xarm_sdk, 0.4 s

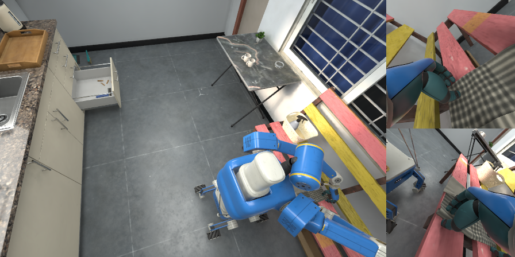R 402 -198 326, 1 0 -100, 17 98 0, 26, tips 15 26 124, 21 67 125, 4 67 125. L 608 -200 326, 0 0 -100, -15 99 0, 26, tips 15 -26 125, 22 -67 125, 4 -67 125. Base. Camera -544 -148 1683, 20 50 -84, 96 -28 6
right.set_servo_cartesian([402.3, -197.8, 325.9, 179.9, 0.4, 169.9])
right.set_gripper_position(226)
right.move_thumb(14.8, 26.4, 124.4)
right.move_index(20.8, 66.6, 125.3)
right.move_middle(4.1, 67.2, 125.2)
left.set_servo_cartesian([607.9, -200.5, 326.0, 179.9, 0.2, -171.5])
left.set_gripper_position(233)
left.move_thumb(15.3, -25.9, 124.5)
left.move_index(21.5, -67.1, 125.4)
left.move_middle(4.1, -67.5, 125.5)
base.move(0.0, 0.0, 0.0)

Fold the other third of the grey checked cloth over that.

right.set_servo_cartesian([402.3, -197.5, 322.5, 180.0, 0.3, 169.9])
right.set_gripper_position(171)
right.move_thumb(14.7, 31.4, 124.4)
right.move_index(20.8, 61.6, 125.3)
right.move_middle(4.1, 62.2, 125.2)
left.set_servo_cartesian([607.5, -197.9, 321.1, 179.9, 0.1, -171.6])
left.set_gripper_position(167)
left.move_thumb(15.2, -32.5, 124.4)
left.move_index(21.5, -62.1, 125.4)
left.move_middle(4.1, -62.5, 125.5)
base.move(-0.1, 0.0, 0.0)
